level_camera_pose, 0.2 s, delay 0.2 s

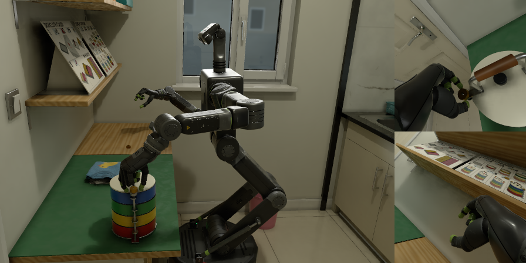R -327 461 1929, -61 57 -54, -43 -82 -38, 26, tips 15 18 124, 15 75 125, 7 43 74, -10 40 66, -22 39 59. L -184 499 949, 0 100 0, 93 0 37, 17, tips 14 -25 124, 16 -70 125, 7 -44 71, -10 -41 62, -22 -40 56. Base. Camera 700, 1 31 95, 100 -3 0
R418615732439557446457418462026t500500500i500500500m500500500r500500500l500500500 L454625487500600500593500537017t500500500i500500500m500500500r500500500l500500500 B500500500

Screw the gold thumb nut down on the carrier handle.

Rm500500499l500500499 L454625487500600500593500536010t501495500i499505500m500501503r500501503l501501503
